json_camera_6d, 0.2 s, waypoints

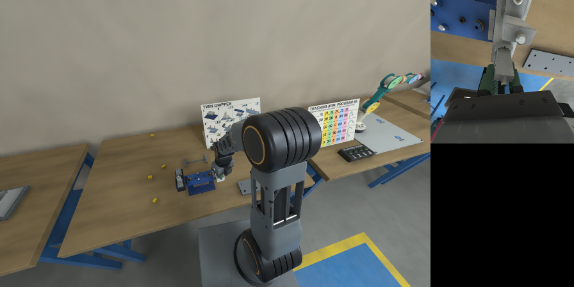R 34 151 712, 0 70 72, 79 -44 43, 22. Base. Head -10 46. Camera 763, 0 -69 -72
{"arm": {"position": [0.034, 0.151, 0.712], "rotation": [-0.611, -0.570, 0.549, 0.791, -0.437, 0.427], "gripper": 0.022}, "base": [0.000, 0.000, 0.000], "head": [-0.175, 0.803]}

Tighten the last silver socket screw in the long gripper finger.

{"arm": {"position": [0.033, 0.151, 0.712], "rotation": [-0.615, -0.568, 0.547, 0.789, -0.440, 0.429], "gripper": 0.000}, "base": [0.000, 0.000, 0.000], "head": [-0.172, 0.804]}
